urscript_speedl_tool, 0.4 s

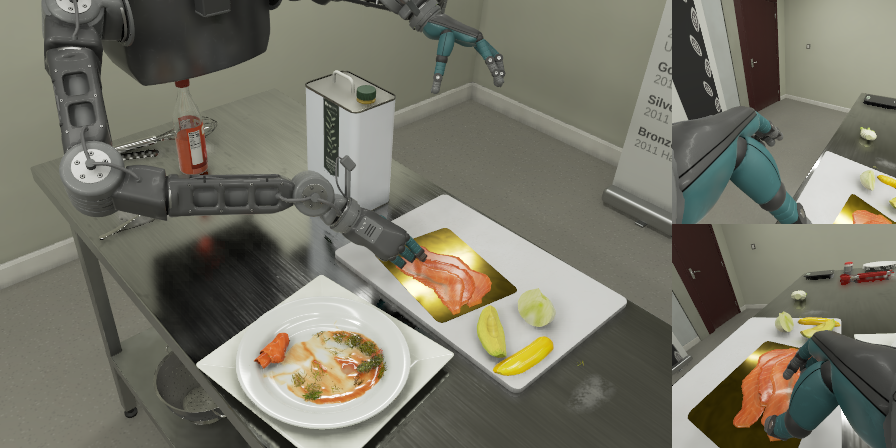R 136 778 976, 49 75 44, 68 -1 -73, 34, tips 15 13 124, 15 80 125, 6 44 74, -10 40 66. L 246 534 1162, 13 82 -55, -99 14 -1, 96, tips 15 12 123, 21 -106 124, 4 -106 125, -13 -107 122. Camera 1742, 0 59 80, 100 0 0

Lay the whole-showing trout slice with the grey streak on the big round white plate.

speedl(in_tool([-0.002, 0.005, 0.012, 0.02, 0.01, -0.04]), a=5) # right
rq_move(165) # right
set_thumb([0.000, 0.000, 0.000]) # right
set_index([0.000, 0.000, 0.000]) # right
set_middle([0.000, 0.000, 0.000]) # right
set_ring([0.000, 0.000, 0.000]) # right
speedl(in_tool([0.000, 0.000, 0.000, 0.00, 0.00, 0.00]), a=5) # left
rq_move(0) # left
set_thumb([0.000, 0.000, 0.000]) # left
set_index([0.000, 0.000, 0.000]) # left
set_middle([0.000, 0.000, 0.000]) # left
set_ring([0.000, 0.000, 0.000]) # left
